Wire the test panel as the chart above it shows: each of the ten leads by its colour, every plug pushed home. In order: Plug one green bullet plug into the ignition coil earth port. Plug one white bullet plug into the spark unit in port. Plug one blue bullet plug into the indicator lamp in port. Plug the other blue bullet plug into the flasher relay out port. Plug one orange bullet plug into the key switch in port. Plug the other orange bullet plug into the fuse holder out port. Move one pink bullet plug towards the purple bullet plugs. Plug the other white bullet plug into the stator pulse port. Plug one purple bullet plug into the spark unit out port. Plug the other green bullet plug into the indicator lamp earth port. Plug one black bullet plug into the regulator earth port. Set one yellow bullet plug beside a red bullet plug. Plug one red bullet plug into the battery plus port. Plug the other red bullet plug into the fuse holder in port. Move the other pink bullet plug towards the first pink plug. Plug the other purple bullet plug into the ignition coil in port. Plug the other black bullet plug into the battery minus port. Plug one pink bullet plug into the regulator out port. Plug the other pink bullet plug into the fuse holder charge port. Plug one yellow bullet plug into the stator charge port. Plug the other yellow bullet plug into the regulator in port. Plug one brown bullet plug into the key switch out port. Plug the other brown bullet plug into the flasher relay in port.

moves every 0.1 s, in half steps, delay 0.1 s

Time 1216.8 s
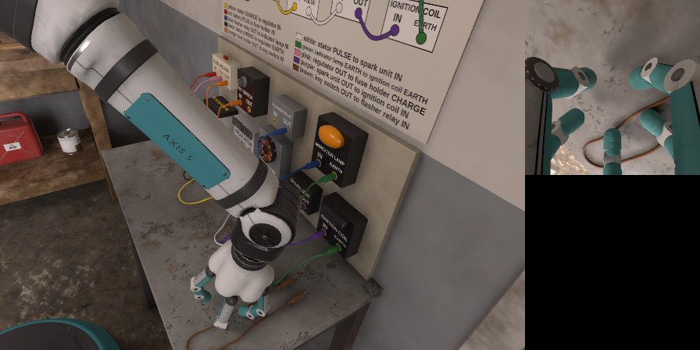C536 R491633338475596514540523411056t500464647i535489647m521529646r479529647l466489647e430506339

R488500510
R488500509
R488500509
R487500508m502500501
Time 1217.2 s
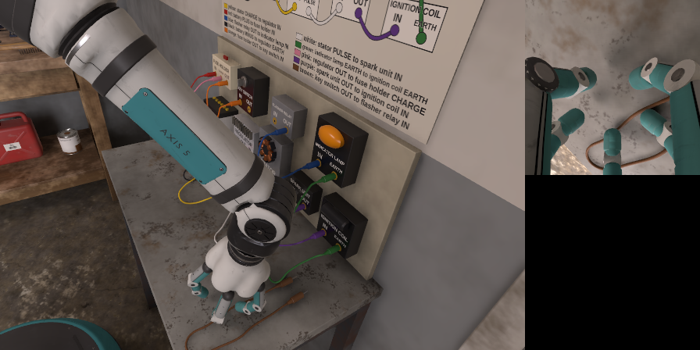C536 R489633340475596514540523411056t500464647i535489647m521529647r479529647l466489647e430504340

R487500508
R487500506
R487500506
R487500506
